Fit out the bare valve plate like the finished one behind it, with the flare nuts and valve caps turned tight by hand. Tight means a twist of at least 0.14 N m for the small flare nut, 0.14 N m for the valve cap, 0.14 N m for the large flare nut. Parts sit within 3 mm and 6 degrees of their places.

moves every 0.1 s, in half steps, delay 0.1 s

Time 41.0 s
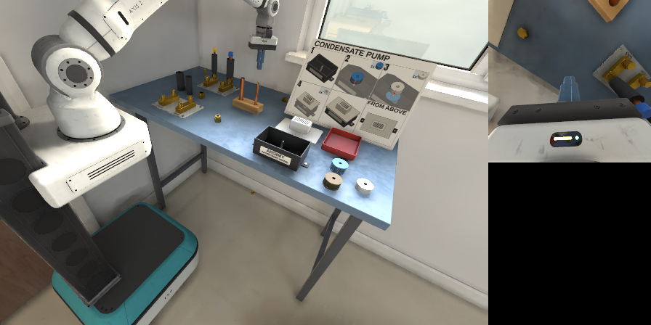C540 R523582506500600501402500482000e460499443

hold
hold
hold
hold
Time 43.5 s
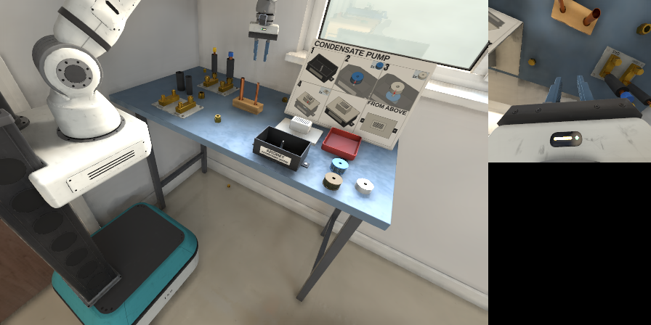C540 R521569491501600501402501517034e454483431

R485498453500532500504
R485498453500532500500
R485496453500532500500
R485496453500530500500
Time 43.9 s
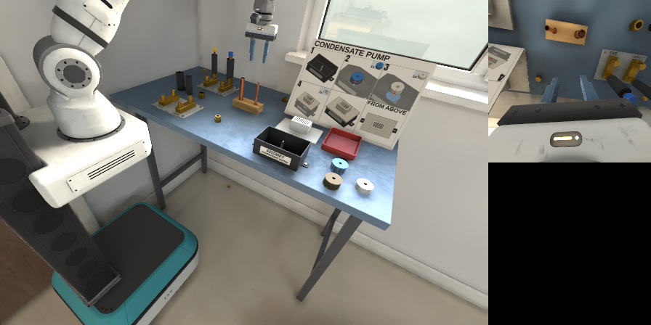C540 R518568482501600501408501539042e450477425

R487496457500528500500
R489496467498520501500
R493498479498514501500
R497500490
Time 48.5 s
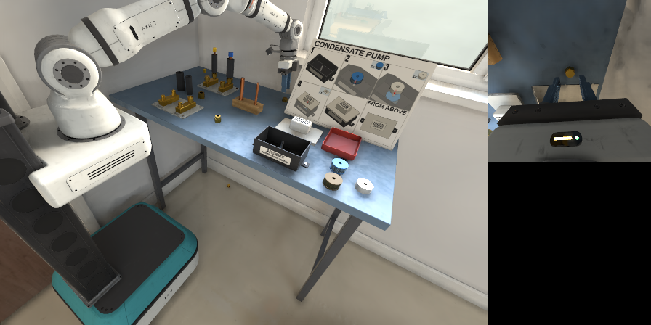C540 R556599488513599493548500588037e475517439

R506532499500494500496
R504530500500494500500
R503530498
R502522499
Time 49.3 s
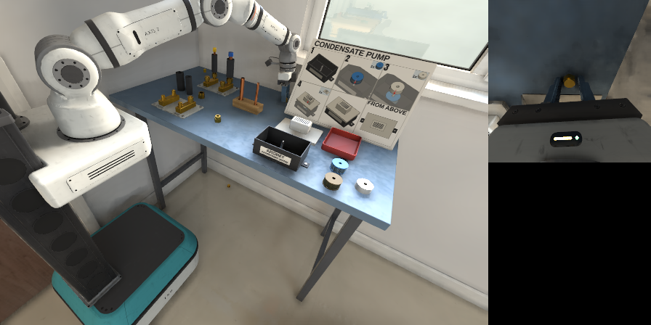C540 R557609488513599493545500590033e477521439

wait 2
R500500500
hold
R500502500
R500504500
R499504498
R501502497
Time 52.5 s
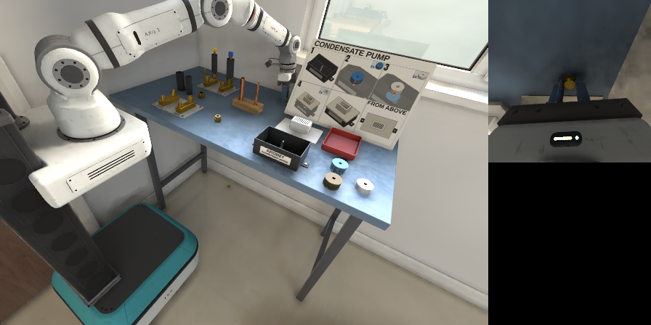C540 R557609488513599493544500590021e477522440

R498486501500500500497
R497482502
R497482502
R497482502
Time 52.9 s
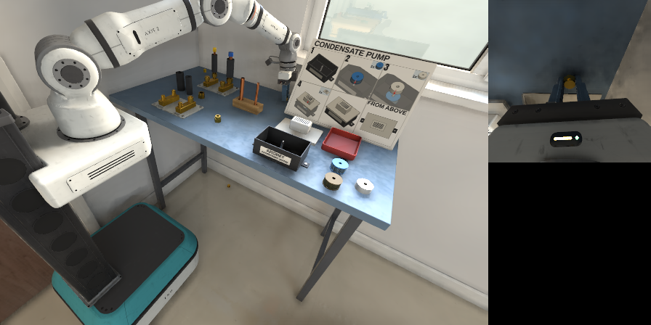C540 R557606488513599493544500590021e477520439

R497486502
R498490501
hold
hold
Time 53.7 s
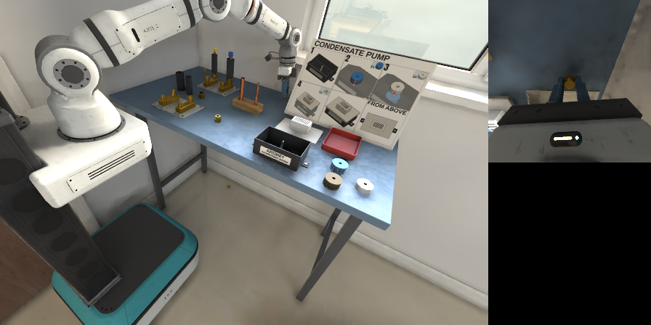C540 R555601489513599493545500590021e475516439

R472436504
R466434501
R463434495
R459442489500502500500
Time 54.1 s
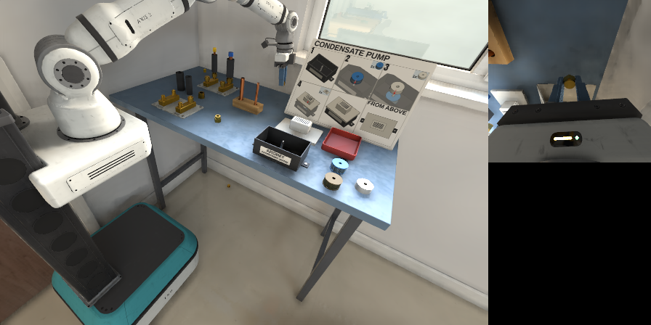C540 R548588489513599493544500590021e469505437

R452450483
R443458477501504502500
R439462472501504502500
R437468469500504500500
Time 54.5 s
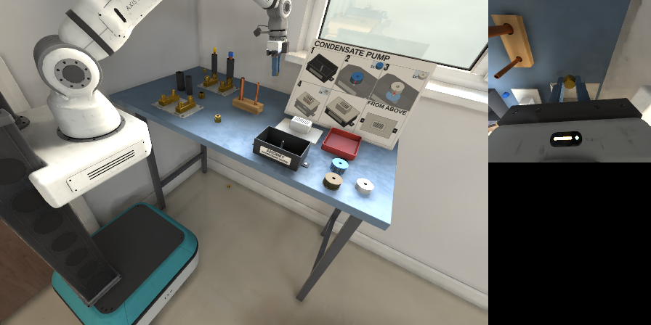C540 R536578484513599494547500588021e461490433

R434470468500504500500
R434472468498506501500
R436476467
R433482471498504501500
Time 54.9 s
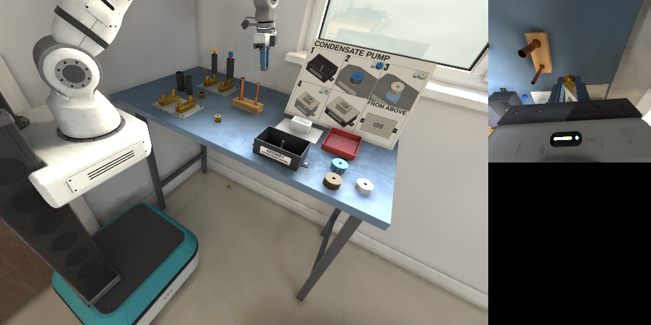C540 R523573477513599493549500587021e451478427

R431484470500506500500
R429488471501508502500
R431492470501508502500
R431496467498508501500
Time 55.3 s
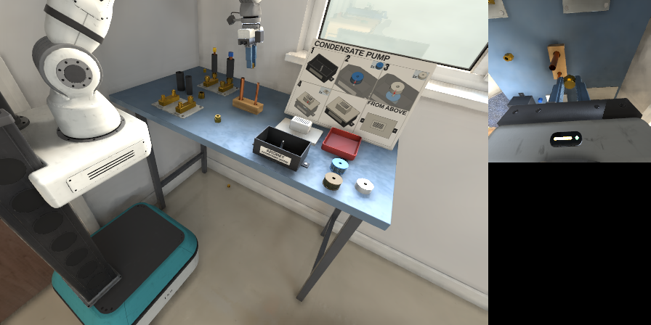C540 R508571471512599492554500584021e441470421

R432498465498508501500
R432500465500508500500
R434502468500508500500
R432504472500508500500
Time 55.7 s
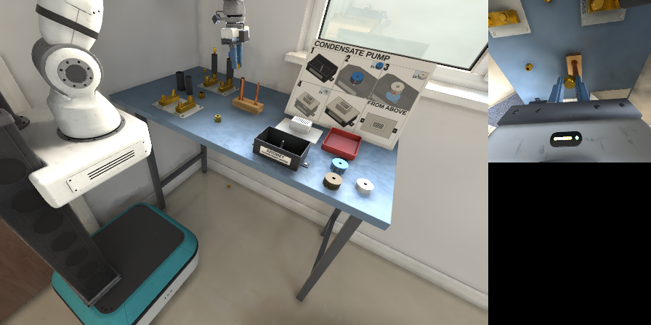C540 R496571465512599492558500581021e432463415

R431506475499508503500
R430504473501508502500
R429502471500508500500
R429502467500508500500
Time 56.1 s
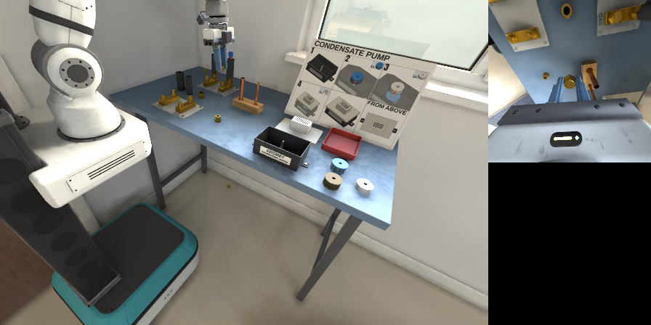C540 R480572459512599491563500577021e423459409

R430506466498508501500
R433510466499508503500
R435514470501508502500
R436522472
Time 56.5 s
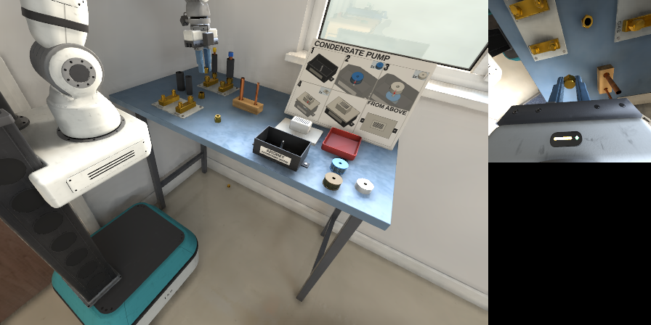C540 R468574453511599491567500574021e415456403

R438528471
R441538469498500501500
R447544468
R453544469
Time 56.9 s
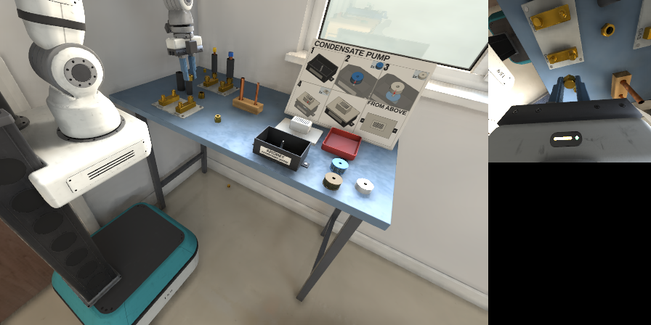C540 R454583446511599490568500574021e412455400

R459538472
R468528476
R480518484
R489508492
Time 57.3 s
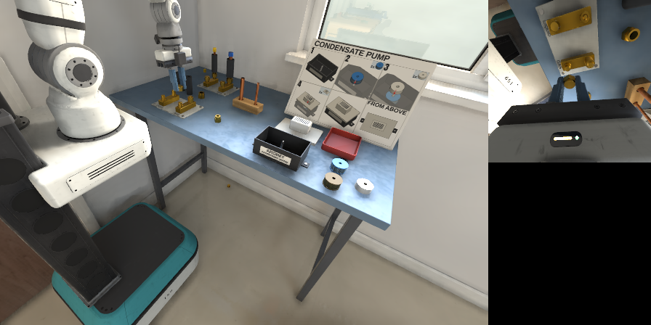C540 R448588442510599490568500574021e411455401

hold
R500500500
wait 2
R501508502
R501516502
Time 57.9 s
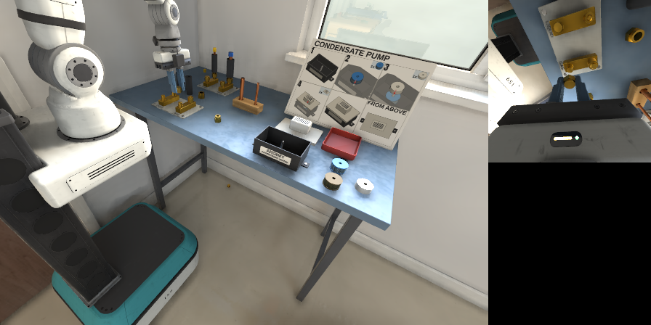C540 R448588442510599490568500574021e411455401

R503524501
R503528501
R503530501
R502528503
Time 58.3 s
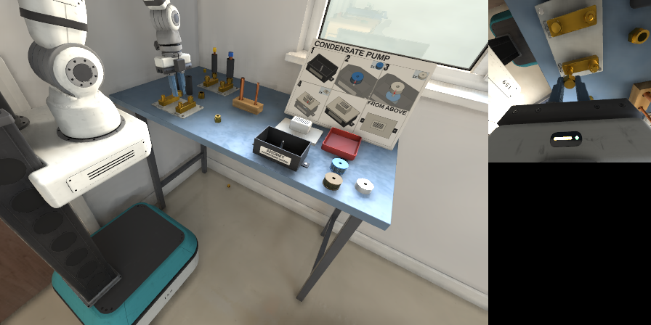C540 R449594442510599490568500574021e415457407

R501522502
R500514500
hold
hold
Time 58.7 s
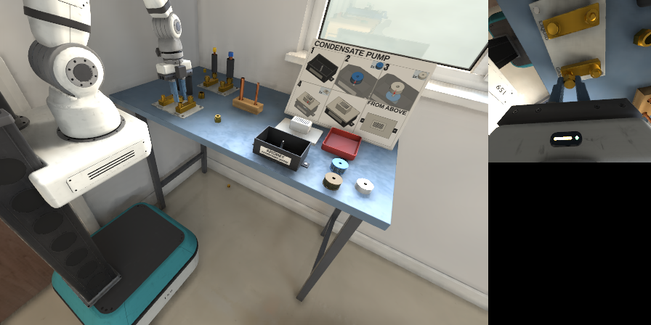C540 R449598442510599490568501574021e417458410

hold
R499500498
R501502497
R500504496
hold
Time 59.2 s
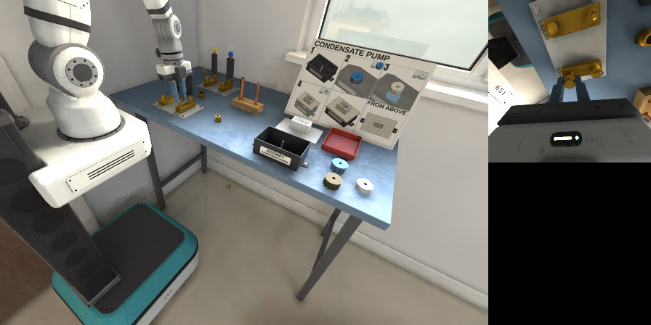C540 R449598442510599490568500574021e418458410

R499502498
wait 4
R500500500
R500502500
hold
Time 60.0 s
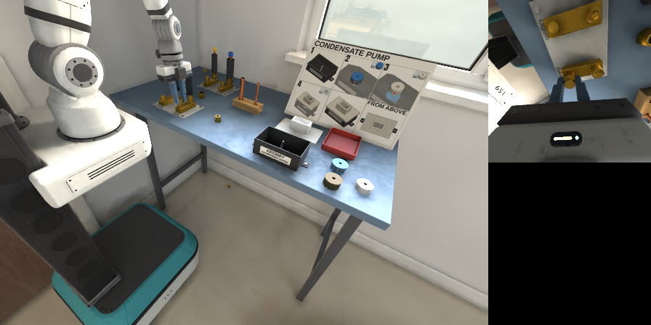C540 R449599442510599490568500574021e418458410

R500504500
hold
R498502501
hold
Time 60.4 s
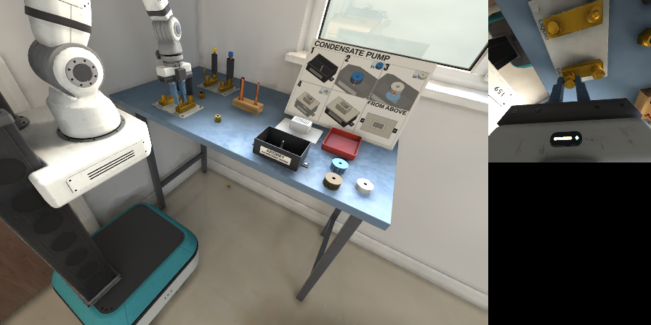C540 R449599442510599490568500574021e418459411

R500502500
hold
hold
hold
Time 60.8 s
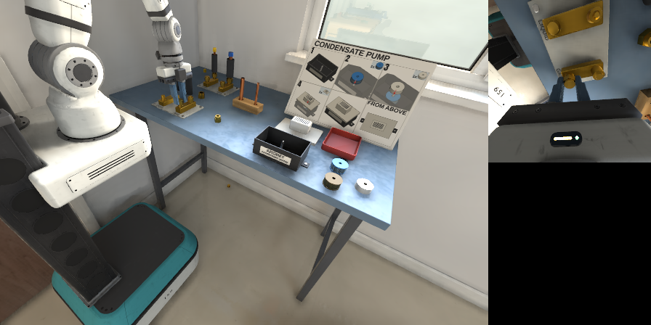C540 R449600442510599490568500574021e418459411

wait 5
R500500500500504500500
R500500500500518500500
R500502500500532500500
R500502500500538500500
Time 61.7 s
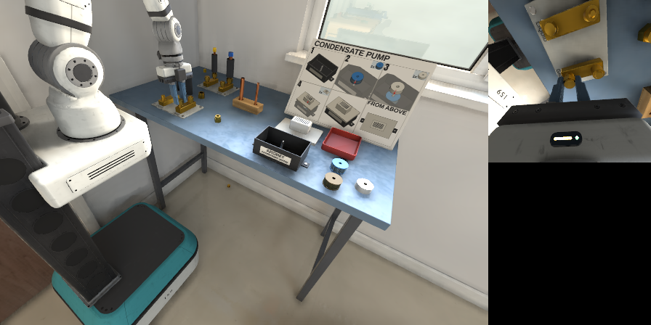C540 R449600442509599489576500565021e419459412

R500504500500538500500
R500502500500538500500
R500502500500538500500
R500502500500538500500
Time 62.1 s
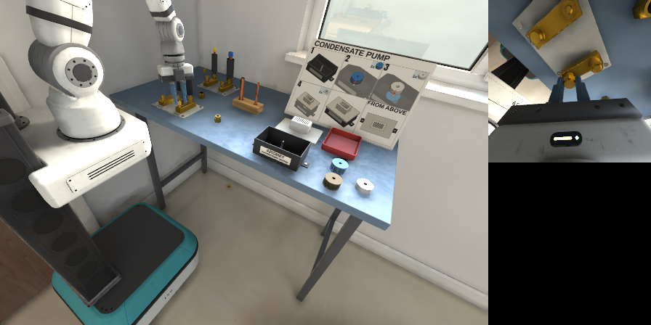C540 R449600441505599486592501540021e420460413

R500502500500538500500
R500502500500538500500
R500502500500538500500
R500502500500538500500
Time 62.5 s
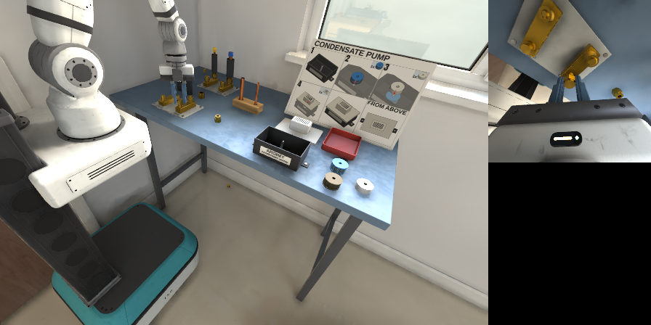C540 R449600441501599486599501514021e421460413

R500502500500538500500
R500502500500538500500
R500502500500538500500
R500502500500540500500
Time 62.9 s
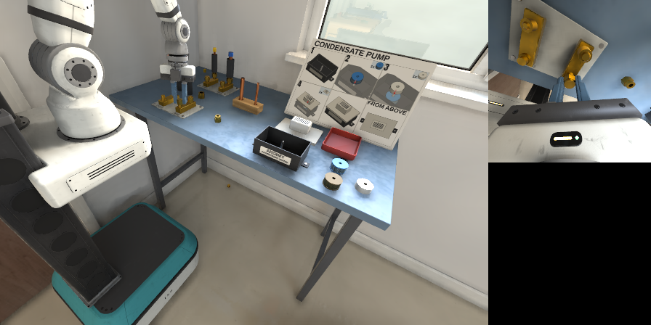C540 R448600441498599486599501487021e422460413

R500502500500540500500
R500502500500538500500
R500502500500532500500
R500502500500520500500
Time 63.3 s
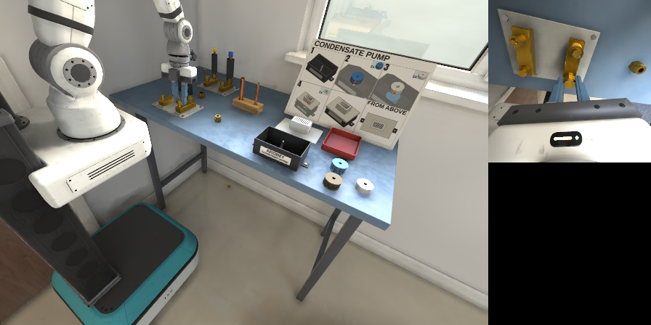C540 R448600441494599487593501463021e423460413

hold
hold
R500502500500500500512
hold
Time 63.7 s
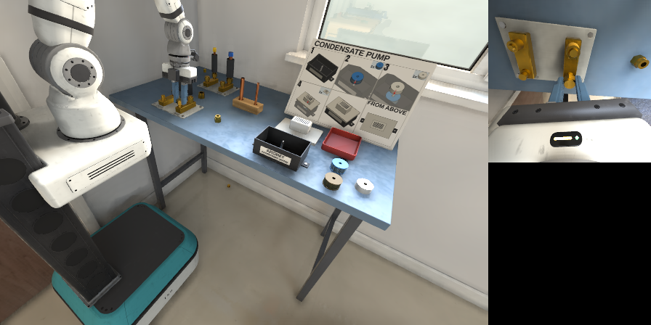C540 R448600441494599487592501462025e423460413

hold
hold
hold
hold
R500500500502484499500
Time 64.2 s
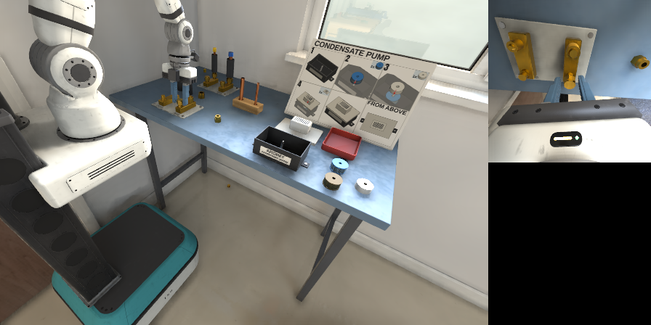C540 R448600441494599487592501462033e423461413

R500500500503470498500
R500498500505462497500
R500498500506462499500
R500498500504462500500
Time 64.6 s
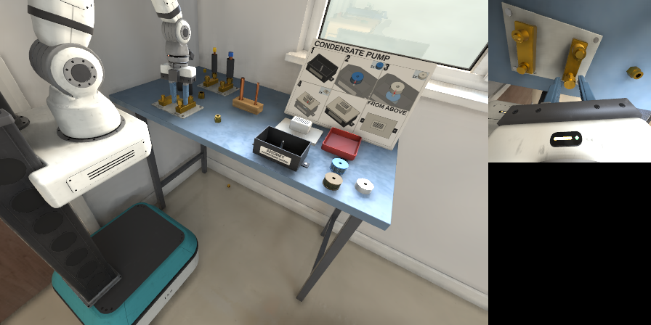C540 R448600441498599489599500485033e422460412

R499500498504464500500
R500500500504464500500
R500500500505464502500
R501500502505464502500
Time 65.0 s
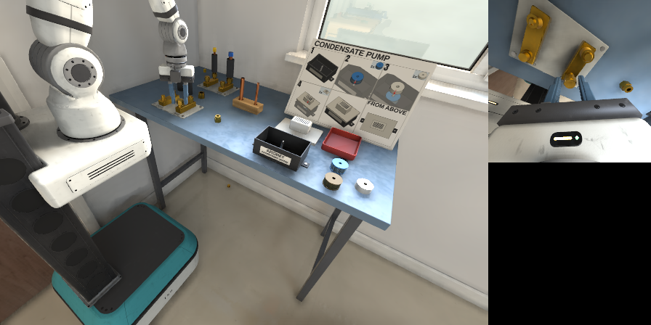C540 R448600441500600493599501514033e421459411

R500500500505464502500
R498500501504464500500
R498500501504464500500
R498500501504464503500
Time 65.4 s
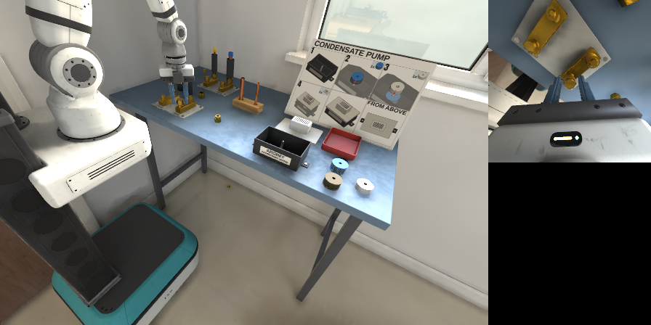C540 R448600441502600496593500536033e420459410

R500500500504464503500
R503500501504464503500
R502500499504464503500
R502500499504464503500
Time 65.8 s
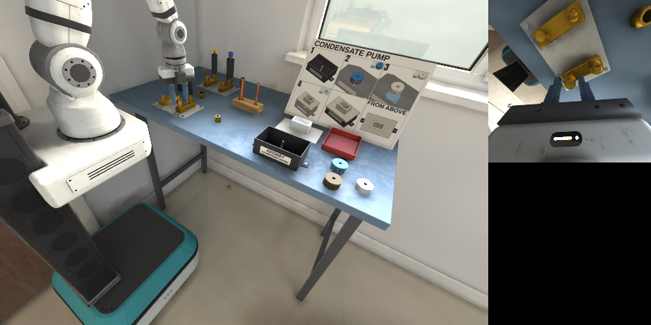C540 R449600442500600499581500559033e421459409

R499500498501460502500
R500500500500438500500
R500500500500412500500
R500500500500400500500
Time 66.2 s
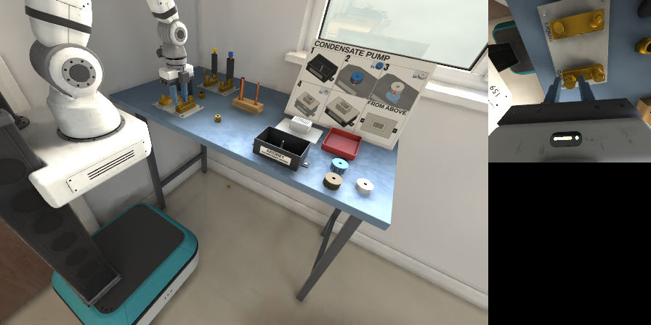C540 R448600442500600500548500588033e421459409

R500500500500398500500
R500500500500396500500
R500500500500396500500
R500500500499396498500
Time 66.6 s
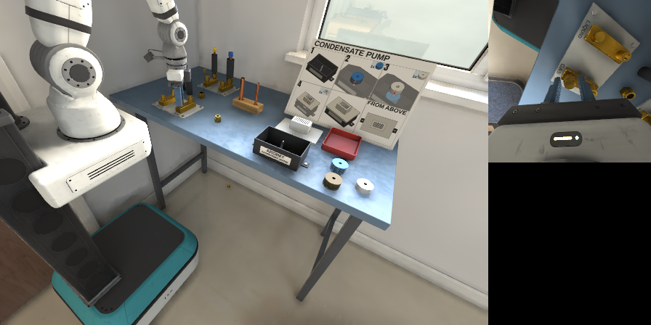C540 R448600442501600500468500595033e421459409

R501502502499396498500
R501502502500396500500
R501500502500398500500
R500498500500398500500
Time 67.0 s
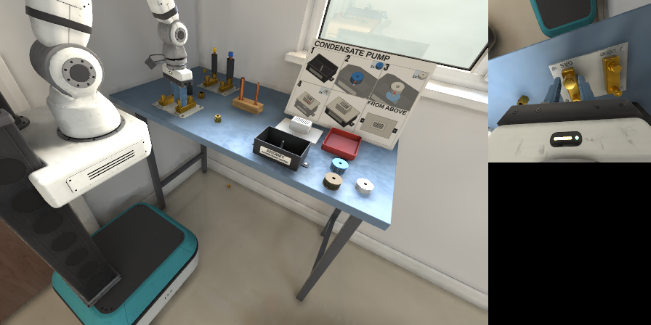C540 R448601442501600500418501557033e421459409

R498498501500396500500
R498500501500396500500
R498500501500396500500
R499500498500398500500
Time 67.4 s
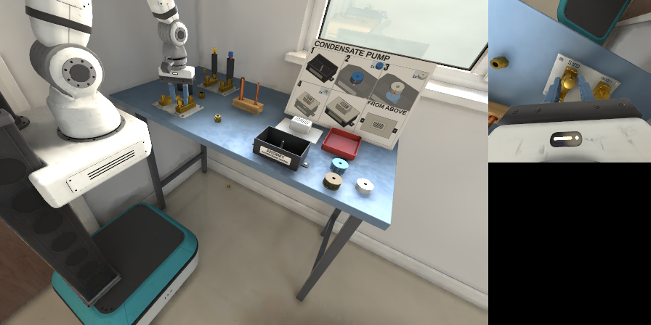C540 R447601442500600501401501486033e421459409

R499498498500398500500
R499498498499396498500
R500498500499396498500
R500500500500396500500
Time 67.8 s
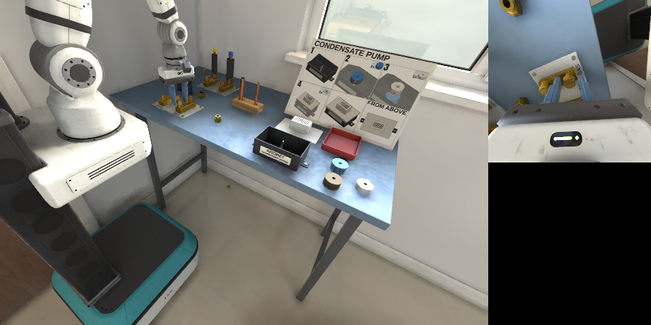C540 R447600441500600501436501423033e420459409

R501500502500396500500
R502500499500398500500
R502500499500404500500
R500502500500438500500
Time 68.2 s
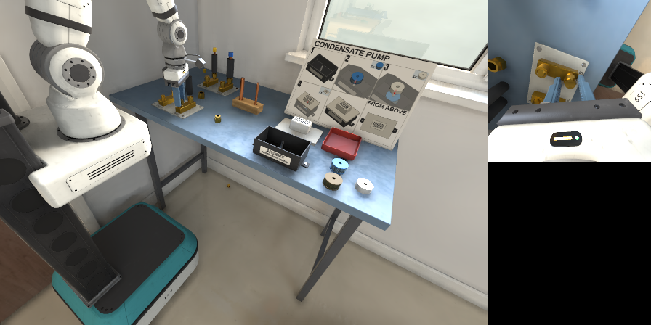C540 R447600441499600501509501400033e421459409

R500500500500474500500
R500500500
hold
hold
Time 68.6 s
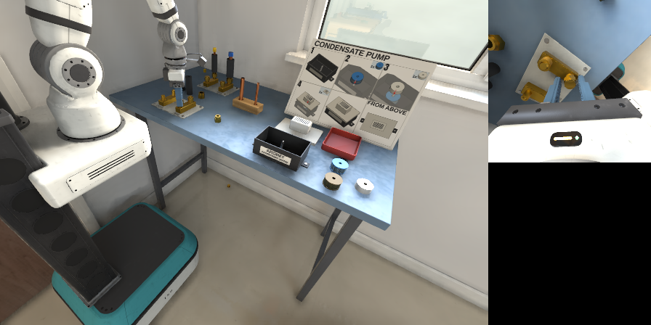C540 R447601441499600500514501401033e421459409

R500500500500502500496
R502498499
hold
R503500501500500500496
hold
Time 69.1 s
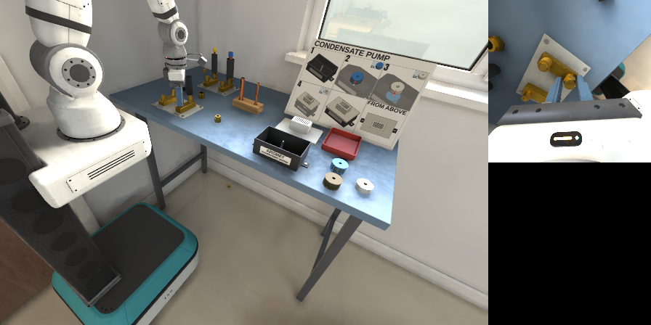C540 R448600441499600501513501401026e421459409

R500500500500500500496
hold
R498500501500500500496
hold
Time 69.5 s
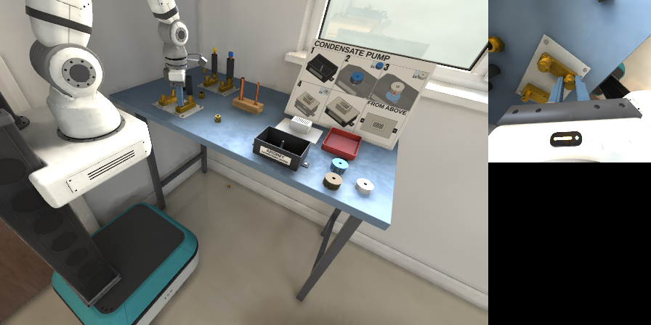C540 R448600441499600500513500401021e421459409

hold
R498500501500512500500
R498500501500536500500
R498502501500554500500
R498502501500562500500
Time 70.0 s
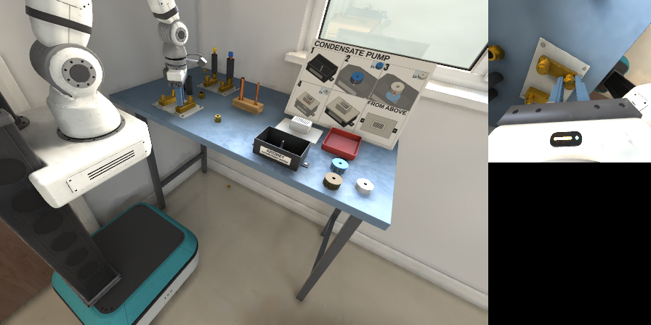C540 R448601441500600501487501401021e421459409

R498502501500562500500
R499504503500562500500
R499502503500562500500
R499502503500562500500
